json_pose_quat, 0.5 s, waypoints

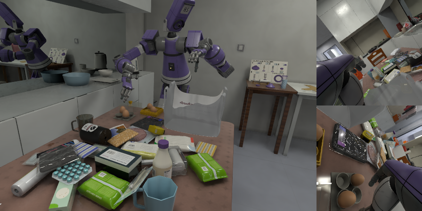R 613 -130 110, 30 -28 -91, 70 72 1, 35, tips 15 13 124, 15 81 125, 6 44 74, -10 40 66. L 528 283 336, 45 -4 -89, -89 7 -45, 96, tips 15 26 115, 21 -120 115, 4 -120 116, -13 -121 113. Base. Camera 1649 510 465, -89 -34 -31, -37 93 4
{"right": {"position": [0.613, -0.130, 0.110], "rotation": [0.194, 0.369, 0.906, -0.076], "gripper": 0.035, "thumb": [0.015, 0.013, 0.124], "index": [0.015, 0.081, 0.125], "middle": [0.006, 0.044, 0.074], "ring": [-0.010, 0.040, 0.066]}, "left": {"position": [0.528, 0.283, 0.336], "rotation": [0.156, -0.659, 0.715, -0.171], "gripper": 0.096, "thumb": [0.015, 0.026, 0.115], "index": [0.021, -0.120, 0.115], "middle": [0.004, -0.120, 0.116], "ring": [-0.013, -0.121, 0.113]}, "base": [0.000, 0.000, 0.000]}

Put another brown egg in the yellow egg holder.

{"right": {"position": [0.611, -0.128, 0.038], "rotation": [0.193, 0.381, 0.901, -0.078], "thumb": [0.015, 0.013, 0.125]}, "left": {"middle": [0.004, -0.120, 0.117]}}
